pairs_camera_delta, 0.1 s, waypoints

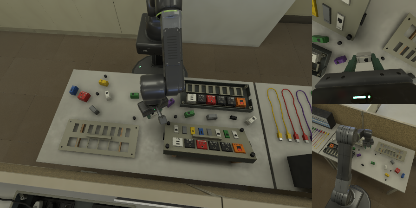R -9 42 661, 2 42 91, -88 43 -18, 44. Base. Camera 1430, -2 -42 -91

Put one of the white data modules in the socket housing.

position x=+132 y=-46 z=+1 rotation rx=+0.0 ry=-6.7 rz=-15.4 grip=-12 | base forward=+0 left=+0 turn_left=+0.0
